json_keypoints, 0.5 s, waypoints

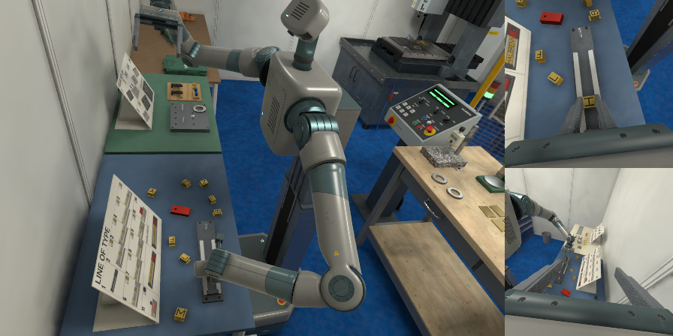R 506 -193 1470, 8 87 -48, 99 -3 11, 128. L 362 331 886, -2 -44 -90, -100 5 0, 29. Camera 512 930 1910, -27 -72 -64, -96 24 14
{"right": {"points": [496.0, -297.2, 1527.9, 432.5, -190.2, 1461.7, 579.5, -195.1, 1478.1]}, "left": {"points": [364.9, 383.9, 993.0, 337.6, 331.9, 885.5, 386.9, 329.4, 885.5]}}

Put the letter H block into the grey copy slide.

{"right": {"points": [496.0, -297.1, 1527.9, 432.6, -190.1, 1461.6, 579.5, -195.0, 1478.1]}, "left": {"points": [367.2, 432.7, 992.5, 345.8, 381.1, 884.6, 383.8, 379.2, 884.7]}}
